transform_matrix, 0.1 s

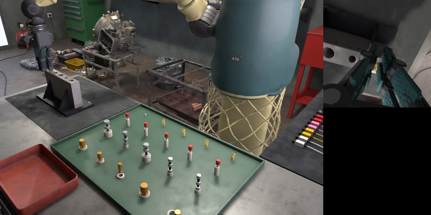R 703 -650 147, 0 0 -100, -16 -99 0, 10. Camera 1323 344 522, -74 -48 -48, -55 84 0
matrix: 0.987 -0.161 0.000 0.703 -0.161 -0.987 0.001 -0.650 0.000 -0.001 -1.000 0.147; gripper: 0.010

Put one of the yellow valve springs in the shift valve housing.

matrix: 0.987 -0.161 0.001 0.703 -0.161 -0.987 0.001 -0.650 0.001 -0.001 -1.000 0.141; gripper: 0.007
